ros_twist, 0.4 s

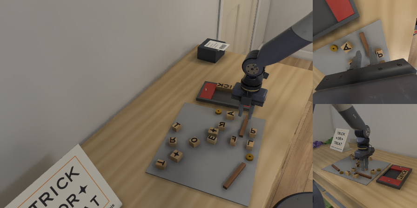R 468 115 863, 1 0 -100, -97 -25 -1, 24. Camera 138 851 1553, 58 -52 -63, -71 -70 -7

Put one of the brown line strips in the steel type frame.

twist: {linear: {x: -0.018, y: 0.011, z: -0.018}, angular: {x: 0.01, y: 0.02, z: 0.14}}
gripper: {position: 0.024}
